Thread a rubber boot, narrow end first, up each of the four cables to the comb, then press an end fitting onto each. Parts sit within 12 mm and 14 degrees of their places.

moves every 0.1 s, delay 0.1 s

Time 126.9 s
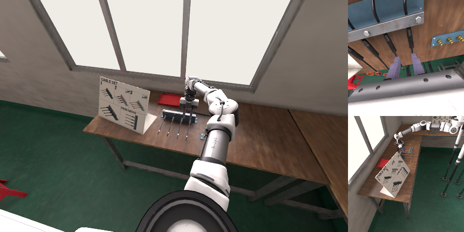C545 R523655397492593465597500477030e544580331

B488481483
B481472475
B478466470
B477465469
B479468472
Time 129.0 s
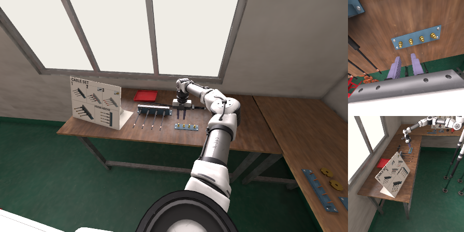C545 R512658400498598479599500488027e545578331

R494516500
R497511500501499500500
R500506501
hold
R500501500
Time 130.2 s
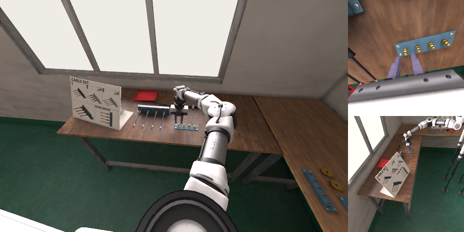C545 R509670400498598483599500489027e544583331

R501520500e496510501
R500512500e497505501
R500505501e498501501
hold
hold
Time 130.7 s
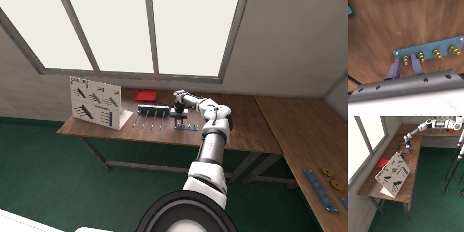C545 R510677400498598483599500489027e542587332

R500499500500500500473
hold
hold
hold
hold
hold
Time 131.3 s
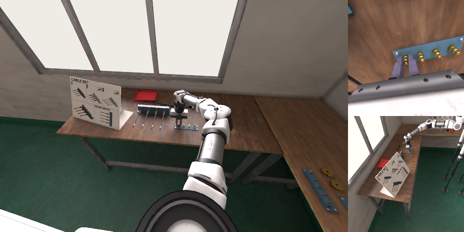C545 R510677400498598483599500489014e542587332

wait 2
R500493500
R500484499
R500472500
R498466499501499501500
R491467498505500500500
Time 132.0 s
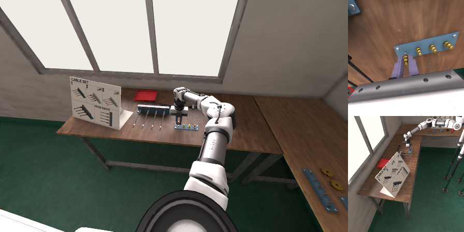C545 R509669400498599483599500489014e543584331

R483474495509500499500e514472492
R473482493515500498500e513468491
R466487492520500498500e511469491
R461491489523500498500e507472492
R458489489524500498500e500471496
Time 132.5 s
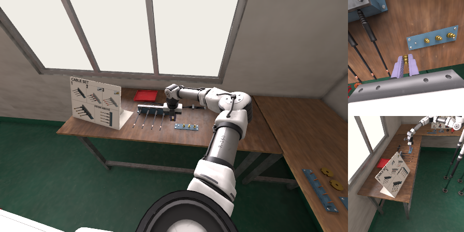C545 R498659397501600507599500489014e550570328

R457491488525500498500e492473500
R457492487525500498500
R457495486525500498500
R457495488525500498500
R457499488525500498500
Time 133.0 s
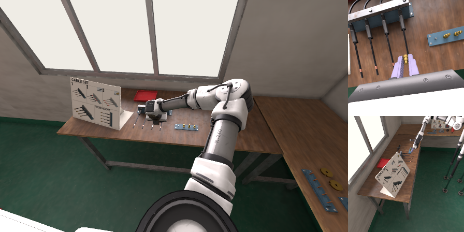C545 R476656391505587549599500490014e545560328

R457502487525501498500
R457504487526501498500
R457505486526500498500
R458505486526500497500e443531516
R459505486526501497500e438532512
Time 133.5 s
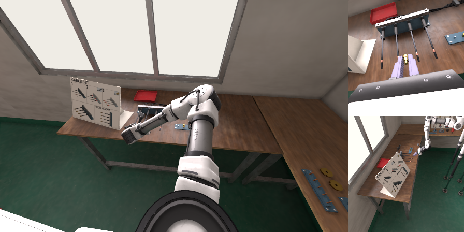C545 R454657384508558581599501489014e527570337

R459505486525501497500
R461506485523500497500
R468507487519500498500
R476508491515500499500
R487513497509500499500
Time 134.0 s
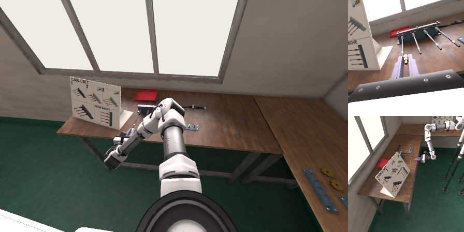C545 R436659378511522597599501489014e497586340

R495516502
R499513506
R500507507
R501503505
hold
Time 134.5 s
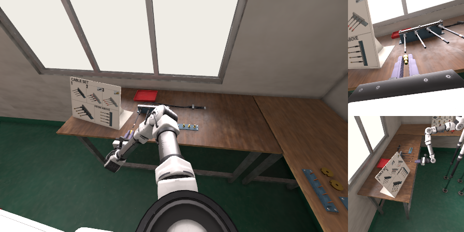C545 R433665379511517598599500489014e491593338

hold
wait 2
R500500501
R499500503
R499501504
R499501504
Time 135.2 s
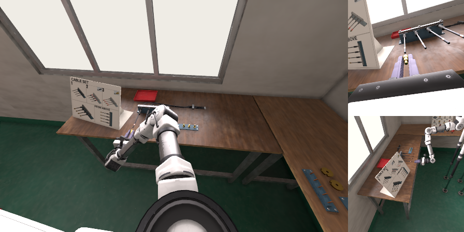C545 R433665380511517598599500489014e491593338

R499501504
R500500506
R501500506
R501500506
R500500505
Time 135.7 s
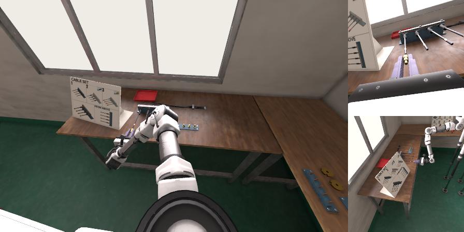C545 R433665383511517598599500489014e491593338

R500500505
R501500505
R501500505
R501500506e498497500
R501500506
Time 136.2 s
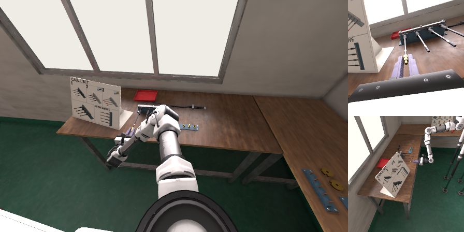C545 R434665386511517598599500489014e492593339

R501500506
R501500506e506504500
R501500506e508507500
R501500506e508508500
R501500506e506506500
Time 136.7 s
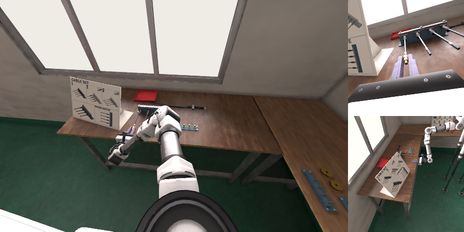C545 R434666389511517598599500489014e493594339

R500500506
R500500507
R501500509
R502499509
hold
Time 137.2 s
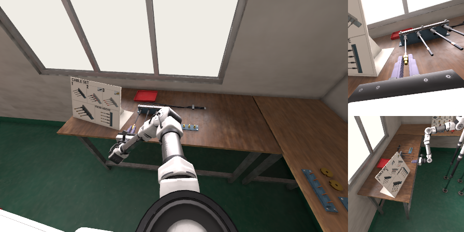C545 R434666390511517598599500489015e495595339

hold
hold
R500501500500500500500
hold
hold
hold
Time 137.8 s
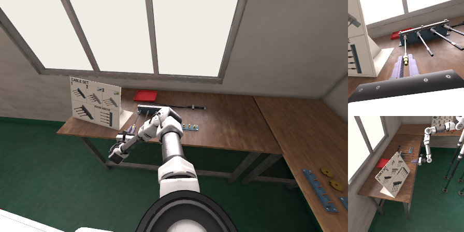C545 R434666390511518598599500489014e495595338

hold
R500500501500500500515
R500500501500500500513
hold
R500500500
hold
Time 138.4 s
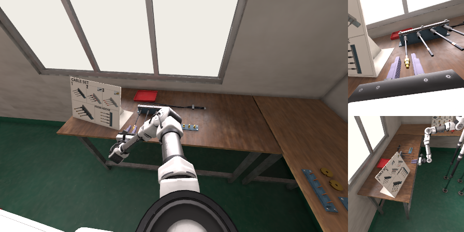C545 R434666390511518598599500489029e495595338

hold
hold
hold
R500491496
R501482492
R507478490497500501500
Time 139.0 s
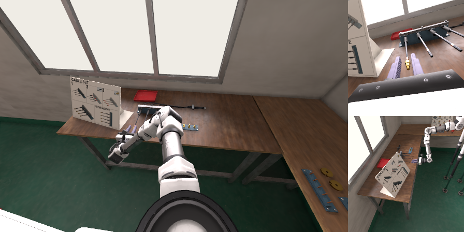C545 R434664389511517598599500489027e495595339

R515482492492501501500
R527488499486501502500
R538492505481500502500e551468501
R547494509477500502500
R551494509474500503500
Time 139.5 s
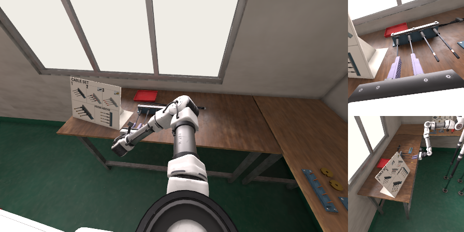C545 R446657388510538592599500489027e510583340

R553494509473500503500
R552494508473500503500
R551494507473500503500e549464476
R551495507473500503500e540467476
R551498509473500503500
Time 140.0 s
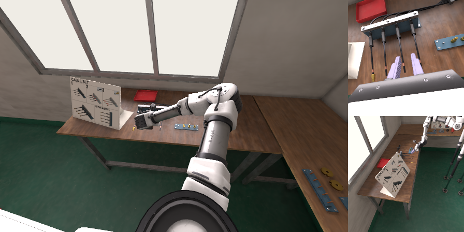C545 R472653392507576565599500488027e540565331

R550501511473500503500
R549505511472500503500
R549506511472500503500
R550507510473500503500
R549506509473499503500
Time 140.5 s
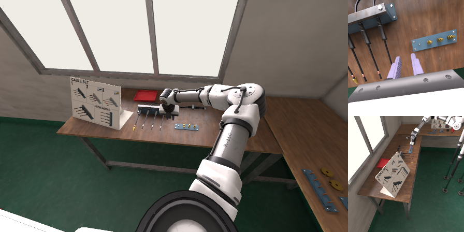C545 R498655397503597523599500488027e553561324

R545506508475499503500e494526509
R539507507478499502500e486524512
R529512506484499501500e484523512
R520518504490500501500e486523509
R511517502495500500500
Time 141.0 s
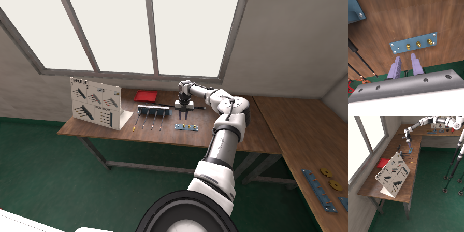C545 R517661401498599486599501489027e550576328

R505513501
R501505501
hold
R500502500
hold
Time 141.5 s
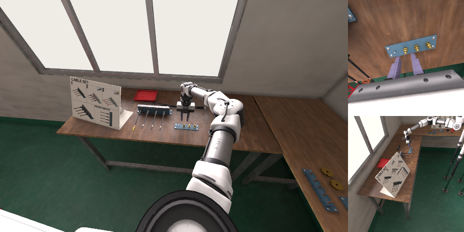C545 R519663401498599483599500489027e548578329

hold
hold
R499512498
R499524496
R499531495e498515501
R500527498e496513501
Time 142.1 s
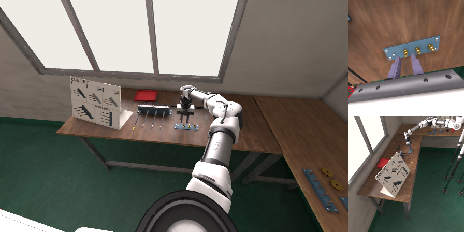C545 R519670400498599483599500489027e548581329

R499520500e495511502
R499513500
R500506501
hold
R500500500
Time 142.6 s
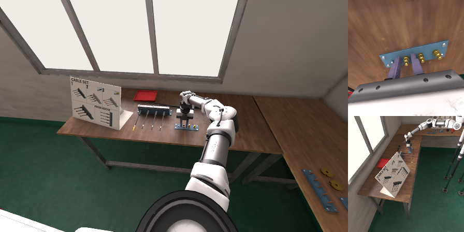C545 R519678400498599483599500489027e546587330

R500500499500500500473
hold
hold
hold
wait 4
R500491501
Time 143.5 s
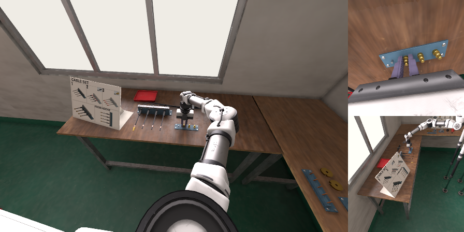C545 R519678400498599483599500489014e546587330

R500481501
R500469500
R498463499501499500500
R489466497506499499500e513470492
R480474494513500499500e517465489
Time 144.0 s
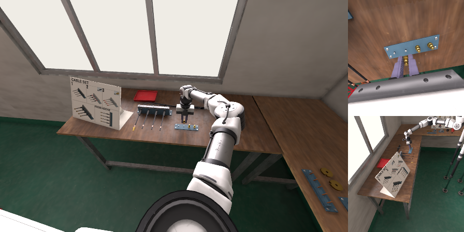C545 R518666400498599485599500490014e549581329

R470483491519500498500
R465488488523501498500
R460489486526500498500
R459489486527500498500
R457490485526500498500
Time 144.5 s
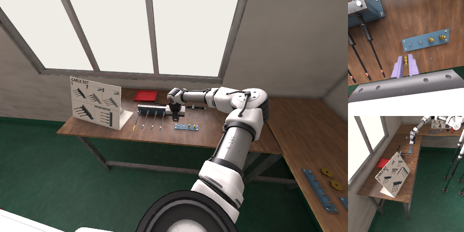C545 R502657395503597522599499489014e556564322

R456493485526500498500
R455496485527500497500
R456499485527500497500
R456502486527500498500
R457505486528500498500
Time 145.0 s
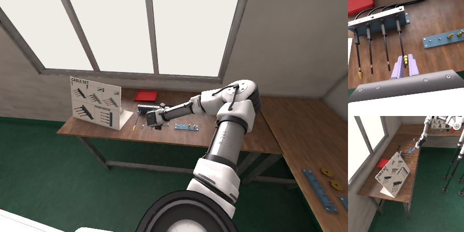C545 R480655387507577563599499489014e549559326

R457506485528500498500
R457507484528500497500e446539525
R458506484528501497500
R460504484527500497500
R466505485523500498500
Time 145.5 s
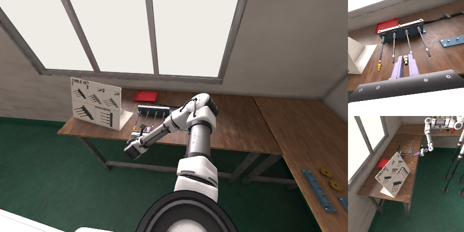C545 R458659379510539592599500489014e526579338

R473506488518500498500
R483514494511500499500
R492519501505500499500
R498516506
R500508508
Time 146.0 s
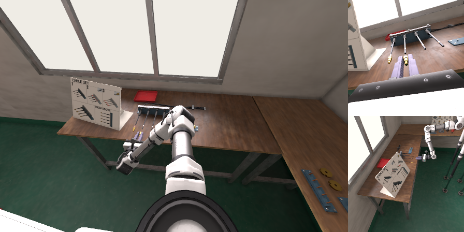C545 R448665376511517598599500489014e507594339

R501502507
R501500504
R500500502
hold
hold
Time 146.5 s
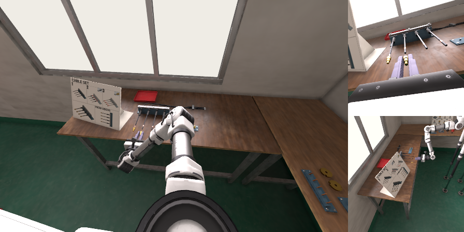C545 R449666379511517598599500489014e507595339

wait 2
R500501502
R500501503
R500500504
R500500504
R500500505
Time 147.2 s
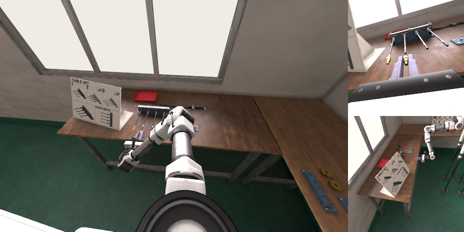C545 R448666380511517598599500489014e507595339

R500500505
R501500506
R501499506
R501499506
R500499506
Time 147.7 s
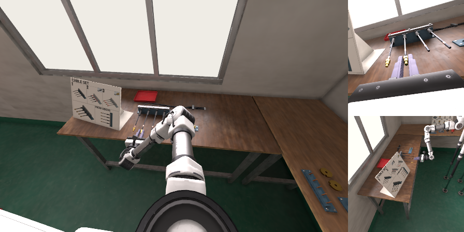C545 R449666383511517598599500489014e508595339

R500500506
R500500506
R500501506
R500501506
R501500505
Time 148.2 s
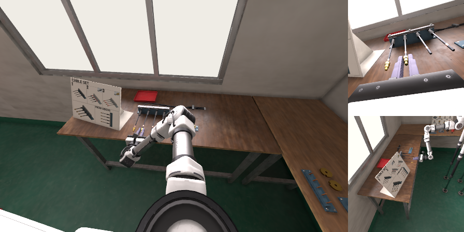C545 R449666386511517598599500489014e508594339

R501500505e505504500
R501500506e508508499
R501500506e508507499
R501499506
R500500506
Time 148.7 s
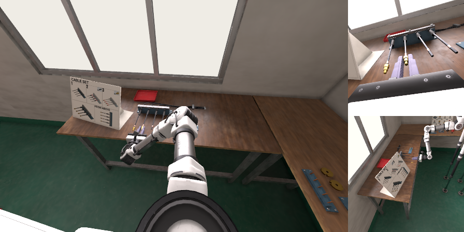C545 R449665388511517598599500489014e510595339

R501500508
R501500509
hold
R502499507
hold
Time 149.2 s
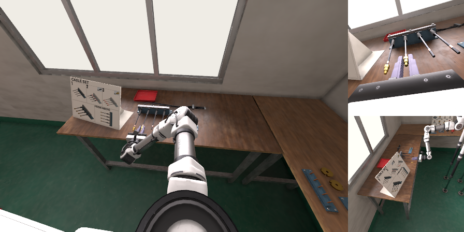C545 R449665389510518598599500490014e511595339

hold
R500501500500500500500
hold
hold
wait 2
R500500501500500500514
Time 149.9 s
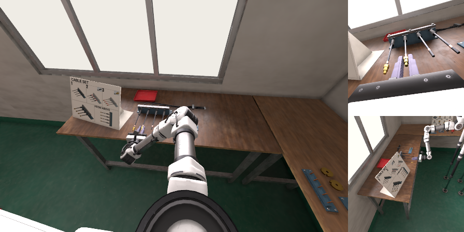C545 R449665389510518598599500490014e511595339

R500500501500500500513
hold
hold
R500500500
hold
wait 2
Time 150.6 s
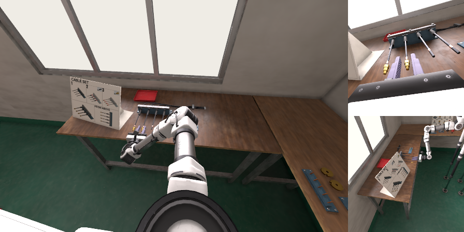C545 R449665389510518598599500490027e511595339

hold
R500490496501500500500
R501481492500500500500
R507478490496500501500
R516483491491501501500
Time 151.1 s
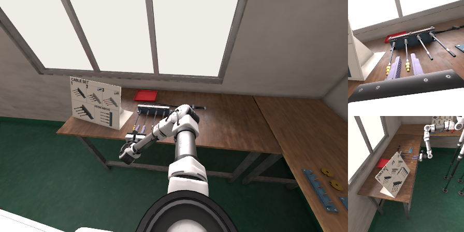C545 R449661387510518598599500490027e512593339

R527489498486501501500
R535494505481500501500
R543496508477500502500
R547496508475500503500e556458481
R549495507474500503500
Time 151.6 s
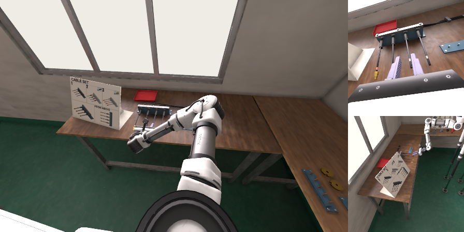C545 R466656387510547588599499489027e532580336

R548495506473500503500
R548496506472500503500
R549497507473500503500
R548498509473500503500e525478477
R547501510473500503500e522495482
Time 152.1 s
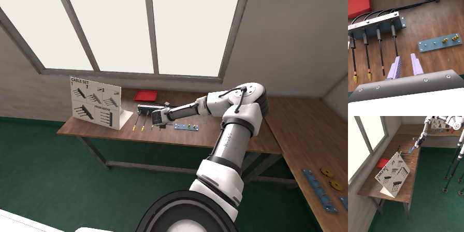C545 R490655390507582557599499489027e553560323

R546503512473500503500e516507490
R546505512473500503500
R544505511473500503500
R543506509473500503500
R541505509475500503500
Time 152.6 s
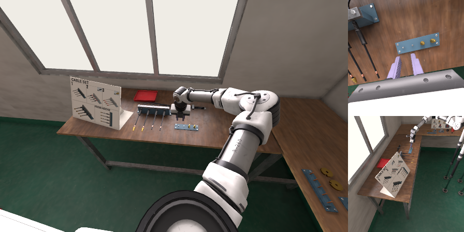C545 R514656396502599514599500489027e561563319

R537506508479500503500
R528512507484500502500e482522515
R519518504489500501500
R510517503
R505513501
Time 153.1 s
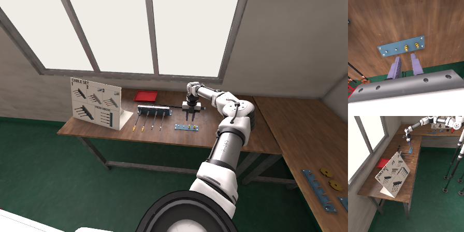C545 R529663399497599484599501489027e554577325

R502506501
hold
R500501500
R500501500
hold
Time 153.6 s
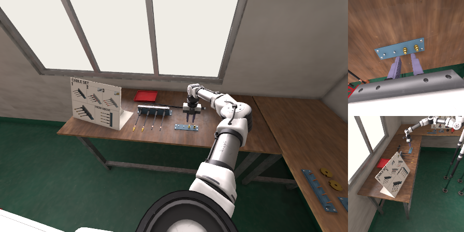C545 R529665400497599484599501489027e553579326

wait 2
R499508498499499500500
R497517496499499499500
R497525496
R498526497499500500500
R500522499
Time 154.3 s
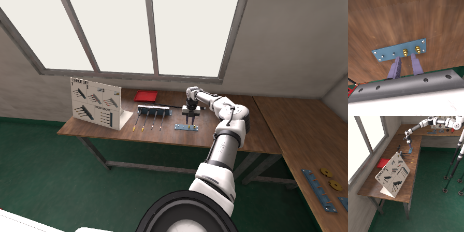C545 R528671399498599483599500489027e552583327

R500517500e495508502
R500511500
R500507500
hold
hold
